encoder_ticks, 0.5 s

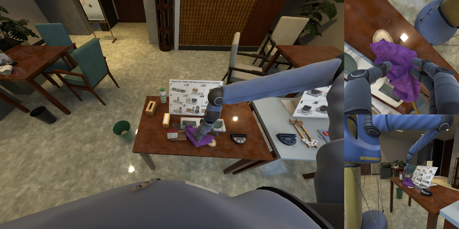R joints 91 40 -119 131 -66 -18 47, 504 -177 848, 0 1 -100, -63 78 1, 50, tips 0 -37 177, 15 36 178, -15 36 179. Torso joints 781. Base. Camera 130 -1 1588, 59 5 -80, 8 -100 0
3081,2503,690,3533,1293,1847,2588,50,0,-37,177,15,36,178,-15,36,179,781,0,0,2048

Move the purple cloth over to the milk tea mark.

3030,2490,679,3492,1315,1807,2553,50,0,-37,177,15,36,179,-15,36,178,781,0,0,2048
